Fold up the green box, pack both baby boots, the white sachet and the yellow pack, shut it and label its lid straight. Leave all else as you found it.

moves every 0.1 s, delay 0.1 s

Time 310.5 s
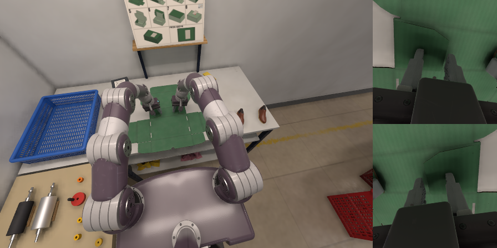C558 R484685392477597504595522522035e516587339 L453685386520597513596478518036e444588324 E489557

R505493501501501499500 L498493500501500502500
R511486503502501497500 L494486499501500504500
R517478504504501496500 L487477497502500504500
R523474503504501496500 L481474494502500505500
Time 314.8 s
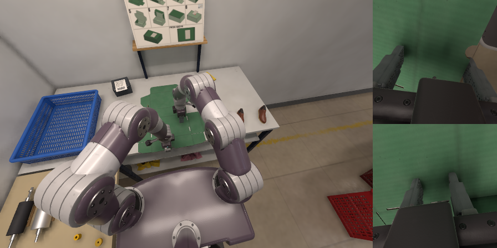C558 R491688378500600501480499598043e511581334 L472689335494597525519525405094e465571293 E489557

L501495505
L501491505
L501487505
L500485506
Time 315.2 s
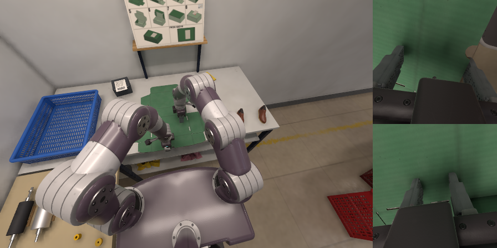C558 R492688378500600501480499598043e511581334 L472687335494597524519525405094e465569294 E489557

L500483507500499499500
L500481508499499499500
L500480510498499499500
L500479511498500499500
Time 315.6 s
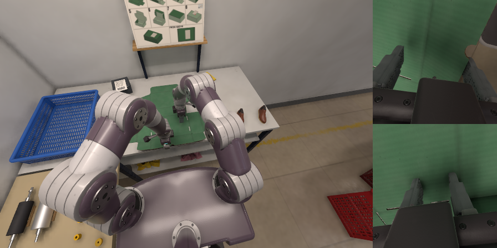C558 R492688378500600501480499598043e511581334 L472681336495597524519524405094e465563295 E489557

L499480514497500499500
L498482517497499499494
R501509498 L497486520496499499500
L497490523496500498483
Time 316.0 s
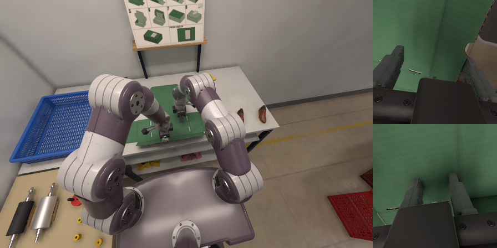C558 R491688378500600501480499598043e511581334 L471673341495598519520519404093e464555299 E489557

L496497524495500498500
L496502525495499498485
L496508524495499499500
L496513523496500499487
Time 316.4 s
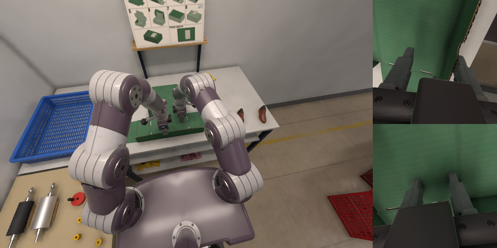C558 R491688378500600501480499598043e511581334 L469671350498599511520511403063e461558305 E489557

L496517523
L496520522
L496523518
L497524514
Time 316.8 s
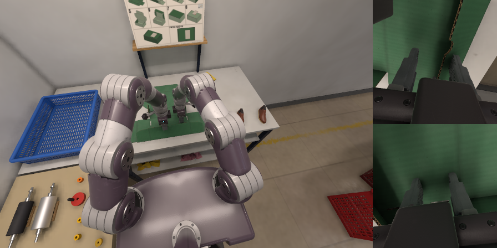C558 R491688378500600501480499598043e511581334 L468677359499600506520506402051e460566312 E489557

L497524510
L498524508
L498523506
hold
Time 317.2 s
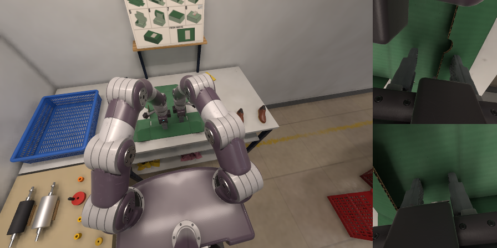C558 R491688379500600501480499598042e511582335 L467681363500600504520504402053e459571317 E489557

R500502503500500500500 L500501503500500500503
hold
hold
R500502499 L500501499
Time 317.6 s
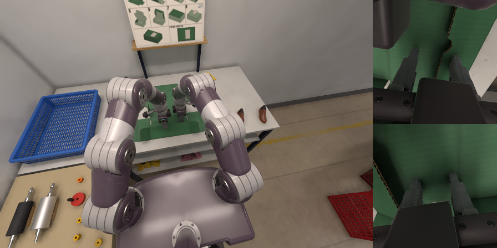C558 R492688378500600500479500598044e511581333 L467681362500600502520502402051e460571315 E489557

hold
L500501499501500500506
hold
L500502499500500500497
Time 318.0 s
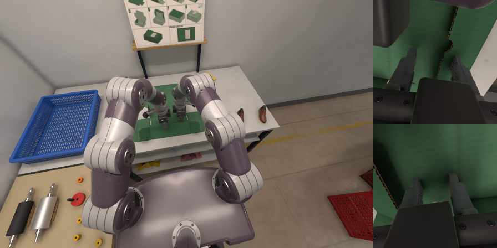C558 R491688378500600501479499598044e511581333 L467681362500600503520503402056e459571315 E489557

hold
hold
hold
R500506499 L500502500502501501500
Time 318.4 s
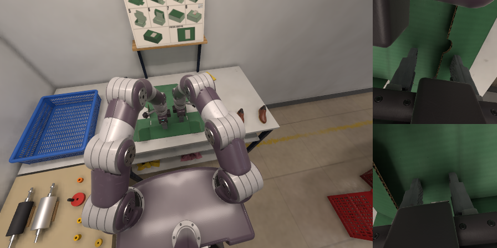C558 R491688378500600501479499598044e511581333 L467681362500600503520503402054e459571315 E489557

R500510499 L500503501504501502500
L499507502
L499511503
L499512503
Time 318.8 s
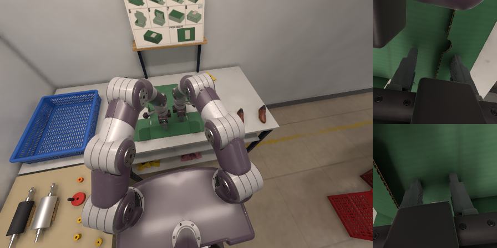C558 R491688379500600501479499598044e511582334 L467681363499600506519506402054e460571316 E489557

L499512503
L499512502
L499511501
hold
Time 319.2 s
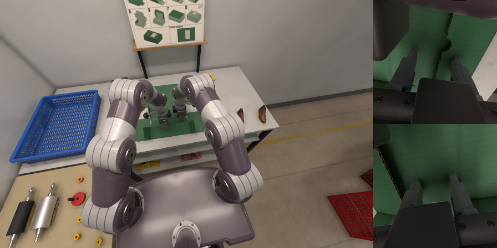C558 R491688379500600501479499598044e511582334 L467683364499600505519505402054e460573317 E489557

L499510501
hold
hold
hold
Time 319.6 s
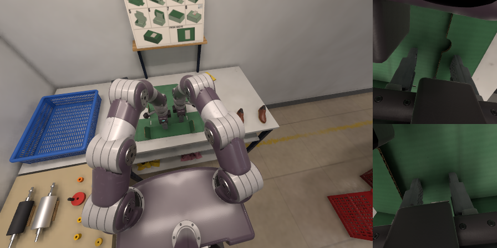C558 R491688379500600501479499598044e511582335 L467683364499600505519505402054e460573318 E489557

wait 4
L499508501
L500496497
L501484493
L502476484
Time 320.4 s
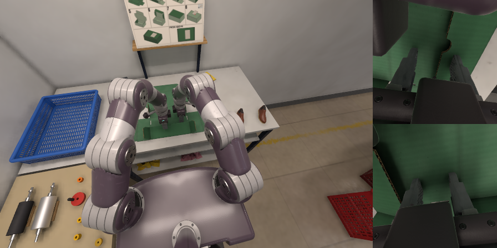C558 R491688379500600501479499598044e511582334 L467681363499600505519505402053e460572316 E489557

L504475476
L506482468
L506488466
L504488469498500500500
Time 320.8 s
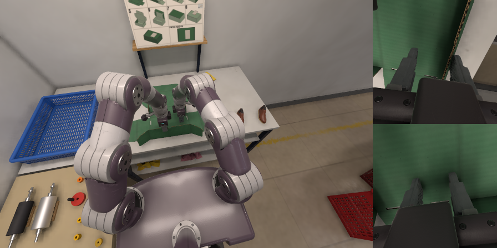C558 R491688379500600501479499598044e511581334 L469673352499600507519507402053e461561308 E489557

L501485476
L500489486
hold
L500500499
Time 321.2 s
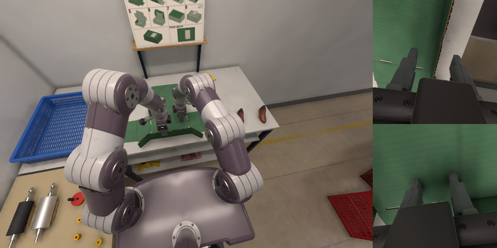C558 R491688379500600501479499598044e511582334 L470668344499600506519506402053e461554301 E489557

L500501500499500500500
L498500498499500500491
L492497491
L484495482498500499500
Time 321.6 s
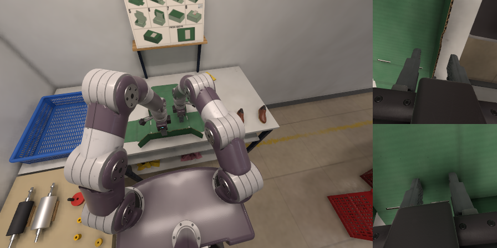C558 R491688379500600501479499598044e511581334 L469668343499600505519505402044e461554301 E489557

L474493471497500499500
L467492464497500499500
L464493460497501500500
L462496459497501500500
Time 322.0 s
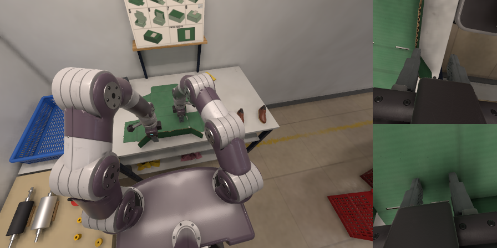C558 R491688379500600501479499598044e511581334 L458665330500600502519502402044e455549295 E489557

L461505463
L461516468
L469530478
L481539488
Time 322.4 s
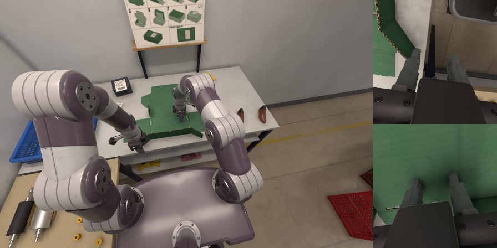C558 R491688379500600501479499598044e511582334 L442669315501600500518500402044e445546289 E489557

L491536496
L497528499
L499515500
hold
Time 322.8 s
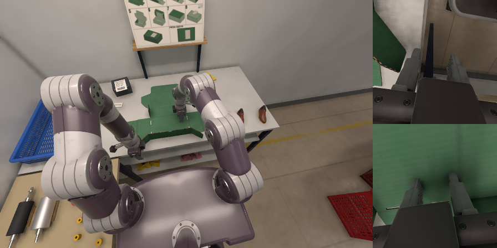C558 R491688379500600501479499598044e511581334 L439682313500600499518499402044e440556299 E489557

hold
hold
L494505513
L489510526500500500518
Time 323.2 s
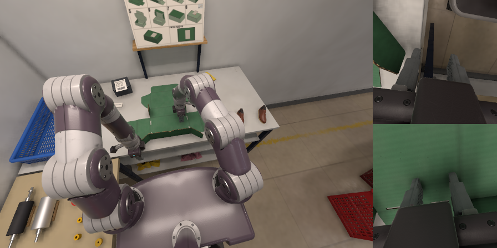C558 R491688379500600501479499598044e511582334 L438683313500600499518499402044e440557300 E489557

L488508531
L490503531500500500520
L496500529
L502499527
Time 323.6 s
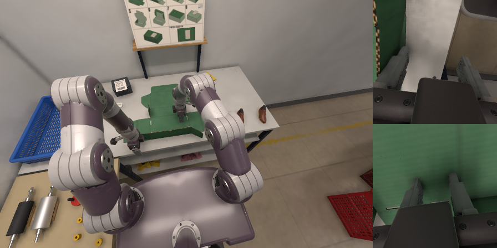C558 R491688379500600501479499598044e511581334 L434685326500600499518499402078e437561305 E489557

L509500523
L514500522
L519500522
L523500521500500500492
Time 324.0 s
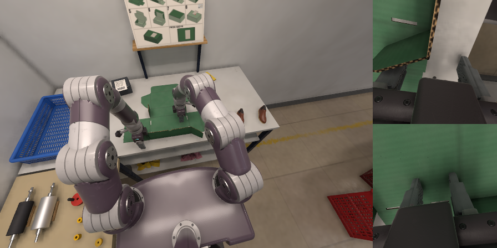C558 R491688379500600501479499598044e511581334 L438685336500600499518499402078e440564308 E489557

L528500516
L530500510500500500488
L526499506
L519500502501500499486
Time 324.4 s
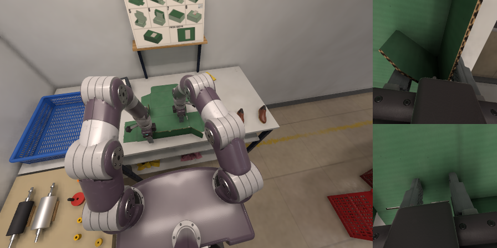C558 R491688379500600501479499598044e511581334 L449685341500600498518499402058e448566311 E489557

L514500500
L510500499500501499486
L506500500
L503500501500500500500
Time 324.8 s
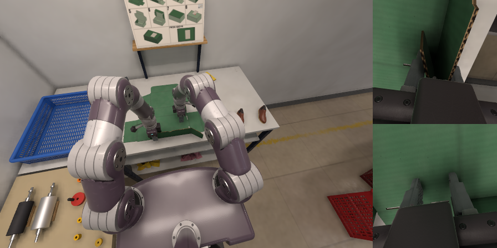C558 R491688379500600501479499598044e511581334 L455685341500600499518499402030e452566311 E489557

hold
hold
hold
L500500500500500500490
L500500500500500500490
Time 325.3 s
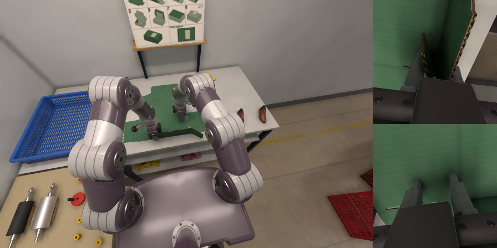C558 R491688379500600501479499598044e511581334 L455685342500600499518499402030e453566311 E489557

L500500500500500500497
L500500500
hold
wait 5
L500500500500500500516
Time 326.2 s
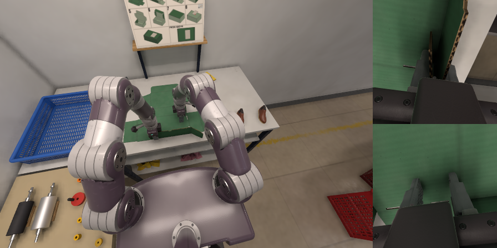C558 R491688379500600501479499598044e511581334 L455685342500600499518499402018e453566311 E489557

hold
hold
hold
L499500499499500500518
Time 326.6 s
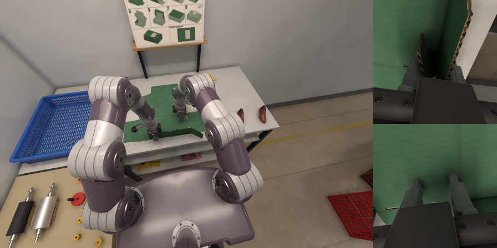C558 R491688379500600501479499598044e511581334 L455685342500600500518500402034e453566311 E489557

L498500498
L493500499500500500517
L486500502
L481500503
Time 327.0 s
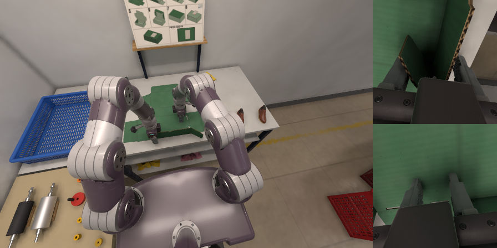C558 R491688379500600501479499598044e511581334 L454685341500600499518499402070e452566311 E489557

L478500502
L477500499
L477500497500500500500
L481500497
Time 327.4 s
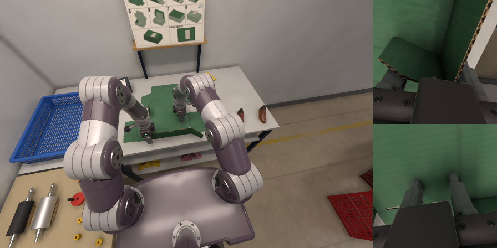C558 R491688379500600501479499598044e511581334 L445685341500600499518499402070e446566311 E489557

hold
L498500500
hold
hold
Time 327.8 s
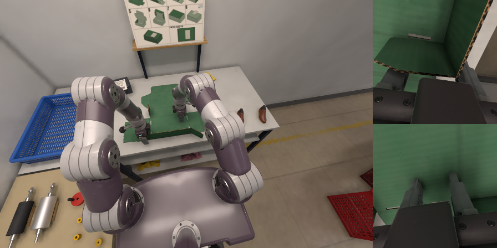C558 R491688379500600501479499598044e511581334 L440685341500600499518499402070e443566310 E489557

R501496498500501500500 L499487501
R502480496 L498471502
R504458493500502501500 L498455502
R508446484 L502449503500500500490
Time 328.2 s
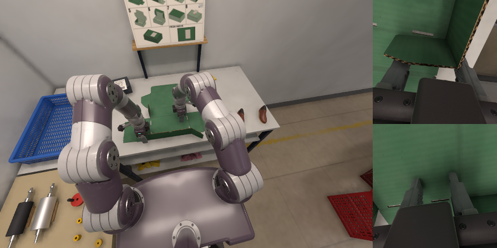C558 R492685377500600500480500598044e512578331 L440680340500600499518499402070e443561306 E489557

R516455468500501500500 L517462516
R523472455 L533483531
R528485448 L542498539
R531489445 L544507540
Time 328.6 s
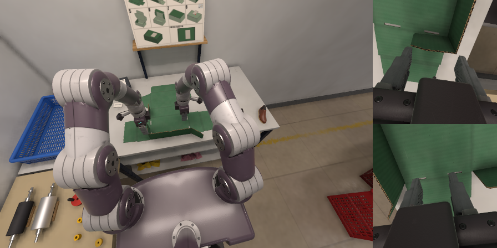C558 R498668366500600501481499598044e518560321 L446665348500600499518499402070e448555303 E489557

R532492444 L537523530
R534495443 L527539519
R536501447 L515546509
R537509453499501499500 L508544503
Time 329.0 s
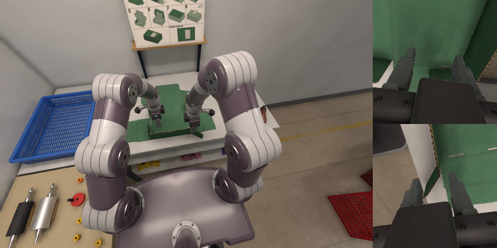C558 R511665343499600501481499598044e525549307 L461674361500600498518498402060e455567313 E489557

R531526468 L503531500
R523541483 L501520499
R513541493 L500514499
R505531498 L500511499
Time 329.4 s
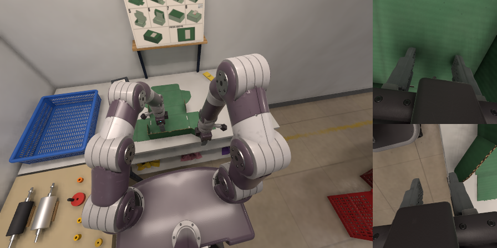C558 R524675330499600500482499598044e530551309 L463688362500600499518499402060e457577318 E489557

R502517499 L500511499
R500506501
L500511498
R500500501
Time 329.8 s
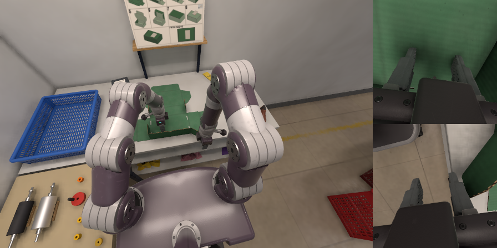C558 R525684330500600500482500598044e528558316 L463688363500600501518501402058e457577319 E489557

hold
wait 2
R499499502
hold
hold
